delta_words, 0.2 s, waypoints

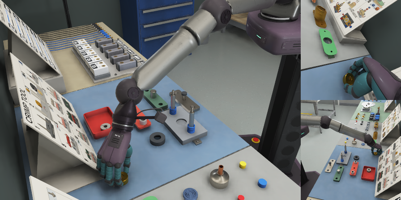R -100 601 507, 0 100 -1, -39 -1 -92, 29, tips 15 24 124, 21 68 125, 4 68 125, -13 63 122, -28 65 109. Camera 1401, -2 56 83, 100 4 0

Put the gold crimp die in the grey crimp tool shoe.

R up 1 close 15t501510498i499493498m500496499r500499500l501499500
